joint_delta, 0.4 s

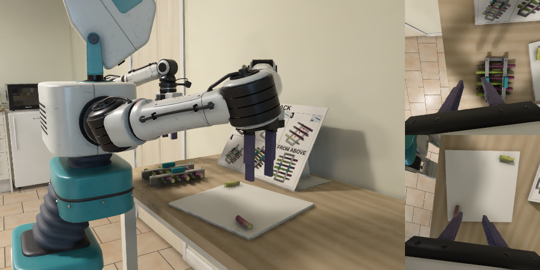R joints 114 61 -98 111 -75 98 -46, 407 -285 123, 0 0 -100, 99 12 0, 59. L joints 103 56 -81 113 105 -105 -112, 395 247 144, 0 -1 -100, 15 -99 1, 54. Torso joints 307. Base. Camera -143 -948 376, 49 85 -18, 87 -50 0

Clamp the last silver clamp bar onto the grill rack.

R500499500500500501501500 L514551490454486478425503
